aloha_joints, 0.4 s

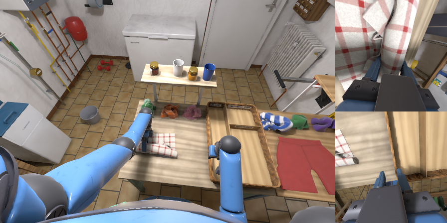R joints -2 -12 125 0 -105 3, 377 -205 172, 14 0 -99, -1 -100 0, 34. L joints -4 31 37 2 -103 -86, 446 183 37, -59 0 -81, -81 0 59, 55. Torso joints 802. Base. Head 6 54. Camera 103 7 918, 58 6 -81, 10 -99 0
[-0.065, 0.536, 0.647, 0.039, -1.806, -1.507, 0.59, -0.041, -0.216, 2.186, -0.006, -1.832, 0.046, 0.37, 0.802, 0.000, 0.000, 0.000, 0.100, 0.946]

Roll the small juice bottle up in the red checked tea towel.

[-0.064, 0.548, 0.624, 0.040, -1.798, -1.509, 0.79, -0.042, -0.212, 2.181, -0.007, -1.833, 0.047, 0.37, 0.802, 0.000, 0.000, 0.000, 0.100, 0.946]
